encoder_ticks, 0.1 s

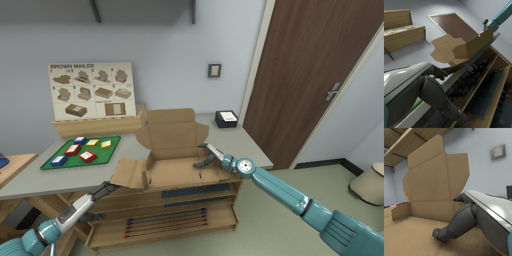R joints 39 36 -45 89 110 -15 -13, 579 -76 906, 15 87 -47, 90 7 42, 60, tips 21 10 124, 20 84 125, 4 86 125. L joints 55 79 -96 111 -111 -33 172, 449 264 857, 55 -44 -71, -55 44 -71, 96, tips 15 12 123, 21 -106 124, 4 -106 125. Torso joints 276. Base. Head -7 34. Camera 166 -11 1350, 82 -11 -56, -13 -99 0
2492,2454,1538,3062,3294,1875,1895,60,21,10,124,20,84,125,4,86,125,2678,2947,951,3312,785,1673,4009,96,15,12,123,21,-106,124,4,-106,125,276,0,0,2048,1965,2436

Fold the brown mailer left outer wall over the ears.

2478,2441,1548,3047,3290,1862,1849,54,13,14,124,21,78,125,4,83,125,2881,2956,759,3334,805,1669,4015,96,16,12,123,22,-106,124,4,-107,125,275,0,0,2048,1965,2436
